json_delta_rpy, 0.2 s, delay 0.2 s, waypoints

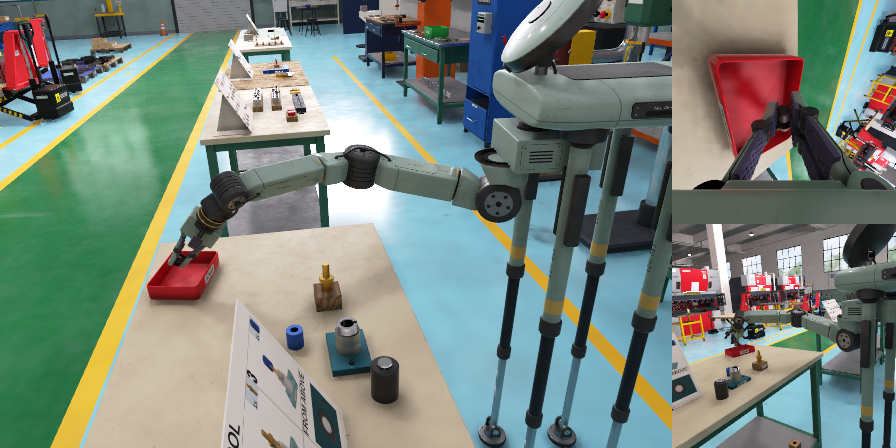R 1030 108 90, 63 -16 -76, 77 1 63, 15. Base. Camera 624 1212 702, 1 -90 -44, -100 1 -4

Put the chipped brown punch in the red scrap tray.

{"arm": {"position": {"x": 5.6, "y": -1.2, "z": -32.4}, "rotation": {"roll": 0.2, "pitch": -0.1, "yaw": -0.7}, "grip": 0.00}, "base": {"forward": -0.1, "left": 0.0, "turn_left": 0.0}}
